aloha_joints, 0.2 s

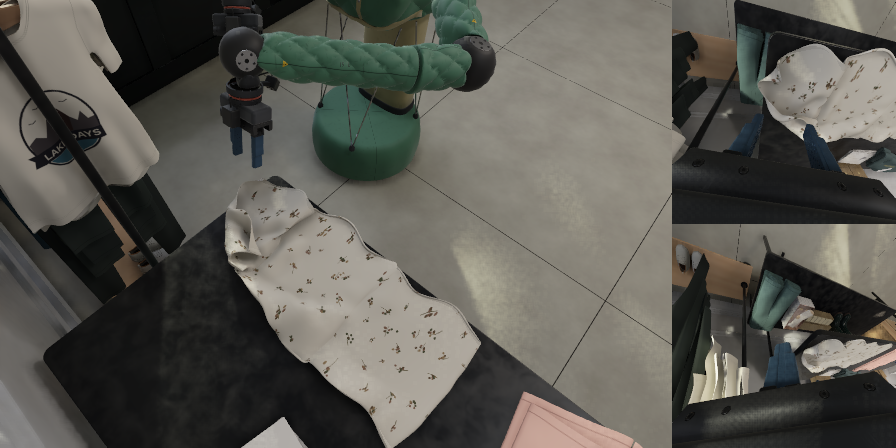R joints 94 23 -84 107 71 -70 52, 767 156 967, 43 38 -82, -59 80 7, 0. L joints 91 47 -76 82 70 -95 29, 957 400 981, 30 17 -94, 3 98 18, 57. Torso joints 497. Camera 1302 955 1680, -41 -36 -84, -68 74 2
[1.588, 0.817, -1.328, 1.433, 1.226, -1.657, 0.506, 0.51, 1.644, 0.394, -1.467, 1.860, 1.240, -1.229, 0.914, 0.00, 0.497]

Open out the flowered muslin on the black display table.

[1.568, 0.843, -1.274, 1.334, 1.349, -1.687, 0.433, 0.54, 1.644, 0.394, -1.467, 1.861, 1.240, -1.229, 0.915, 0.00, 0.497]
